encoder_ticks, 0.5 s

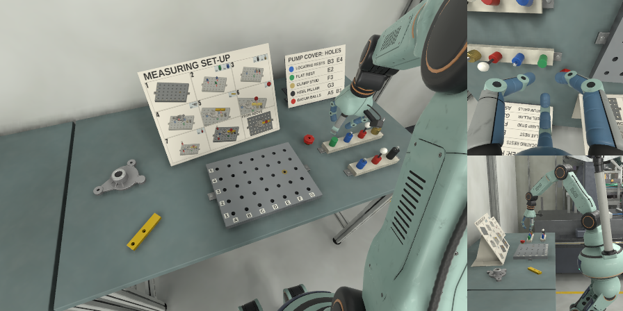R joints 34 20 99 8 44 -101, 436 -287 121, 15 -8 -99, 45 89 0, 37, tips 0 -26 147, 23 13 147, -23 13 147. Torso joints 262. Base. Head -18 52. Camera 45 187 624, 59 -19 -79, -31 -95 0
2430,2273,3179,2136,2552,899,37,0,-26,147,23,13,147,-23,13,147,262,0,0,2048,1846,2639

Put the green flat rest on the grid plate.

2433,2371,3056,2114,2681,937,38,0,-27,147,23,13,147,-23,14,147,262,0,0,2048,1847,2639
